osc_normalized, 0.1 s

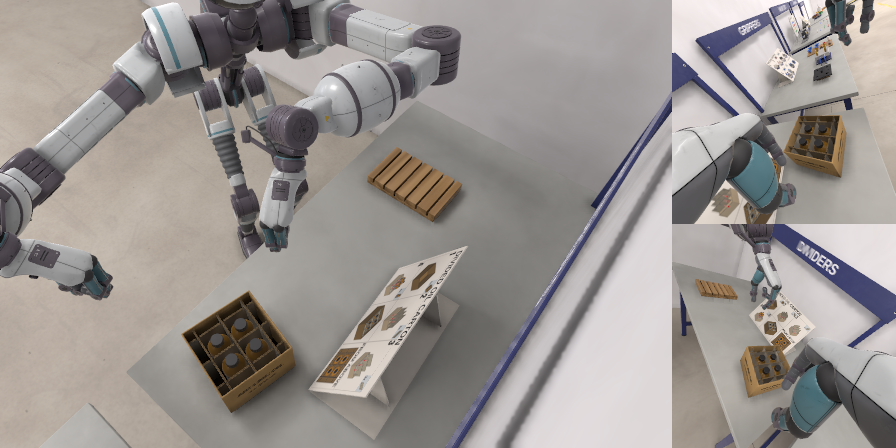R 710 -551 355, -1 0 -100, 56 83 -1, 18, tips 22 31 153, 23 85 155, 9 54 92. L 729 -161 304, 0 0 -100, -82 57 -1, 18, tips 21 -31 153, 23 -85 155, 8 -54 93. Base. Camera 1317 -330 1213, -51 27 -82, 46 89 1

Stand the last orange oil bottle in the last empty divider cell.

done
